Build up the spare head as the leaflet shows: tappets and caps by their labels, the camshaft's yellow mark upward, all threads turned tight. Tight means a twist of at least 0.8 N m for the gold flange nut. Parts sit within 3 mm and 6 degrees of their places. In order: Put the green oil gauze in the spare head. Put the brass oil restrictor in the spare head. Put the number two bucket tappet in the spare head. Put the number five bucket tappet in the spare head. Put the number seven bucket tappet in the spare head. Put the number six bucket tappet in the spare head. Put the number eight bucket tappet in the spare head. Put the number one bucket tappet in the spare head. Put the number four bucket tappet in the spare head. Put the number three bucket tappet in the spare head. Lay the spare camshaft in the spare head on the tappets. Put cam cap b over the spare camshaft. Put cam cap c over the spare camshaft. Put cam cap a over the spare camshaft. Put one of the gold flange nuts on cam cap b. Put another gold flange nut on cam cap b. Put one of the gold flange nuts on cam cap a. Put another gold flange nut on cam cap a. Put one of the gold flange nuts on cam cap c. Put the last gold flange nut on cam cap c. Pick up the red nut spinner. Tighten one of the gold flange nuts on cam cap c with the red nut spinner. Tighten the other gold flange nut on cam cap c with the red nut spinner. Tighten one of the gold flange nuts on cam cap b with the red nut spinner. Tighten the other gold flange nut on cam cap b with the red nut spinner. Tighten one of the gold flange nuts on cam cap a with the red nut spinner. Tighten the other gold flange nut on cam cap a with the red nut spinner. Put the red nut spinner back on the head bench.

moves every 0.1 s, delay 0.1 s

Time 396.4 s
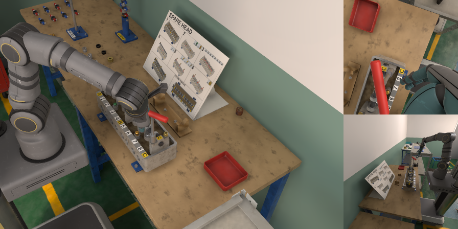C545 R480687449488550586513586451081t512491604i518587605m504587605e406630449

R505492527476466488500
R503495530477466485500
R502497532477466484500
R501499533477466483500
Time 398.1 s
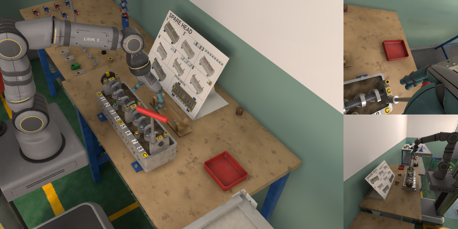C545 R481695470470594516583534457081t512491604i518587605m504587605e397629452

R503500498500499500500
R506500495500497500500
R510500489500495500500
R513500481500492500500
R511500469500488500500
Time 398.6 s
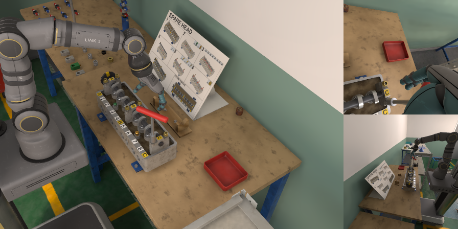C545 R482695468469594515585534460081t512491604i518587605m504587605e398629452

R503500455500484500500
R488500449500480500500
R469500453500478500500
R455500469499477499500
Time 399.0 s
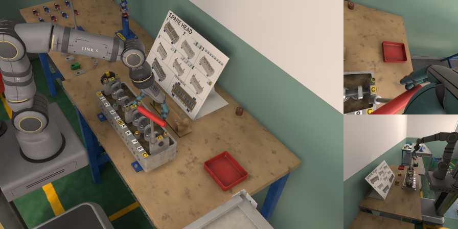C545 R482695455467594510590535475081t512491604i518587605m504588605e397629451

R449500492499477500500
R456500507499480500500
R471500511500487501500
R486500507500493501500i500499500
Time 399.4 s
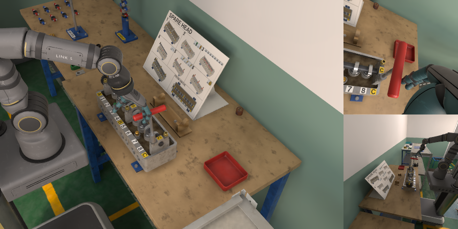C545 R466695452467594501594533498081t512491604i518588605m504588605e380630446

hold
hold
hold
hold
